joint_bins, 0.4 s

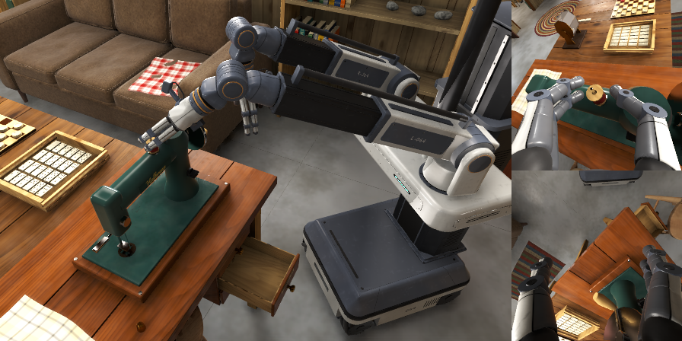R joints -5 115 153 0 -115 -85, 568 -128 943, 0 0 -100, 0 100 0, 126, tips 0 -75 146, 12 74 147, -12 74 147. L joints -10 112 229 6 -60 60, 831 11 1032, 76 -22 -61, -49 -82 -31, 37, tips 0 28 146, 12 -26 146, -12 -27 147. Torso joints 431. Camera 817 767 1614, -22 -69 -69, -95 31 -1

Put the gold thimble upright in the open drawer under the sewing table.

128 128 128 128 128 128 255 128 128 128 128 128 128 128 128 128 128 130 124 128 126 128 75 128 128 128 128 128 128 128 128 128 128
